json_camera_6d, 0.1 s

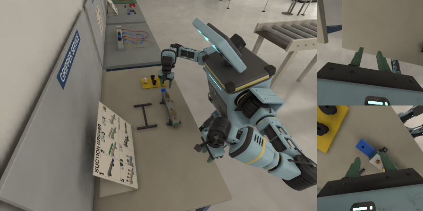R 56 -157 1231, -1 72 70, 92 29 -28, 58. L 230 236 742, -1 71 71, -24 -69 69, 40. Base. Camera 877, 1 -71 -70
{"right": {"position": [0.056, -0.157, 1.231], "rotation": [0.401, -0.637, 0.658, 0.916, 0.287, -0.280], "gripper": 0.058}, "left": {"position": [0.230, 0.236, 0.742], "rotation": [-0.971, 0.163, -0.177, -0.241, -0.687, 0.686], "gripper": 0.040}, "base": [0.000, 0.000, 0.000]}

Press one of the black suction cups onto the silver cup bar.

{"right": {"position": [0.051, -0.180, 1.258], "rotation": [0.001, -0.699, 0.715, 1.000, 0.005, 0.004], "gripper": 0.058}, "left": {"position": [0.230, 0.237, 0.742], "rotation": [-0.971, 0.163, -0.177, -0.241, -0.686, 0.686], "gripper": 0.040}, "base": [0.000, 0.000, 0.000]}
